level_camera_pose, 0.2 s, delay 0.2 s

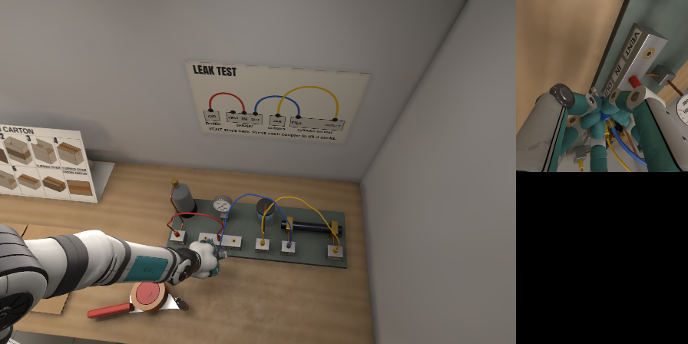R -141 942 269, 25 91 34, 62 -42 67, 13, tips 0 -12 142, 10 -3 140, 13 10 143, -13 9 143, -9 -3 141. Base. Camera 1069, 0 85 53, 100 0 0
R465736317525591534562458567013t500500500i500500500m500500500r500500500l500500500 B500500500

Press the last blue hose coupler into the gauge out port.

R469735320528584546552447566000t500503498i496501497m490494494r510494494l505502497
